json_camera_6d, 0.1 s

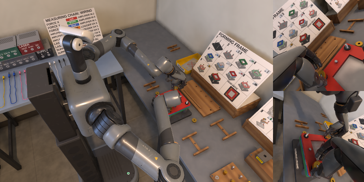R 194 91 1118, 2 68 73, 31 -70 64, 33, tips 15 15 125, 25 64 124, 6 65 124, -14 62 121. L 267 -26 1215, 4 67 74, -99 14 -7, 34, tips 17 -14 125, 25 -62 124, 6 -66 125, -14 -61 121. Base. Camera 1014, -3 -67 -74
{"right": {"position": [0.194, 0.091, 1.118], "rotation": [-0.950, -0.213, 0.227, 0.310, -0.701, 0.642], "gripper": 0.033, "thumb": [0.015, 0.015, 0.125], "index": [0.025, 0.064, 0.124], "middle": [0.006, 0.065, 0.124], "ring": [-0.014, 0.062, 0.121]}, "left": {"position": [0.267, -0.026, 1.215], "rotation": [0.155, 0.730, -0.666, -0.987, 0.142, -0.075], "gripper": 0.034, "thumb": [0.017, -0.014, 0.125], "index": [0.025, -0.062, 0.124], "middle": [0.006, -0.066, 0.125], "ring": [-0.014, -0.061, 0.121]}, "base": [0.000, 0.000, 0.000]}

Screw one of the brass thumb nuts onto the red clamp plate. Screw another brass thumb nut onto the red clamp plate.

{"right": {"position": [0.193, 0.081, 1.129], "rotation": [-0.951, -0.212, 0.227, 0.309, -0.705, 0.639], "gripper": 0.025, "thumb": [0.016, 0.026, 0.123], "index": [0.025, 0.067, 0.125], "middle": [0.006, 0.068, 0.124], "ring": [-0.014, 0.065, 0.121]}, "left": {"position": [0.279, -0.037, 1.227], "rotation": [0.160, 0.729, -0.666, -0.986, 0.149, -0.073], "gripper": 0.025, "thumb": [0.016, -0.026, 0.123], "index": [0.025, -0.066, 0.124], "middle": [0.006, -0.070, 0.125], "ring": [-0.014, -0.064, 0.121]}, "base": [0.000, 0.000, 0.000]}
